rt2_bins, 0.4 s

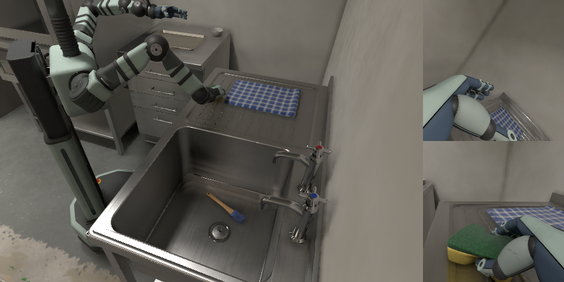R 600 -136 296, 11 71 -70, 98 3 19, 33, tips 13 20 104, 18 64 105, 3 66 105, -10 70 102. L 531 120 596, 26 -96 -6, -96 -26 5, 81, tips 13 10 103, 18 -89 104, 3 -89 105, -11 -90 102. Camera 128 -1158 995, 31 68 -66, 91 -41 0

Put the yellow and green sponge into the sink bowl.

0 128 128 128 128 128 128 255 126 119 134 128 129 129 128 125 129 127 120 128 128 128 128 128 128 128 0 128 128 128 128 128 128 128 128 128 128 128 128
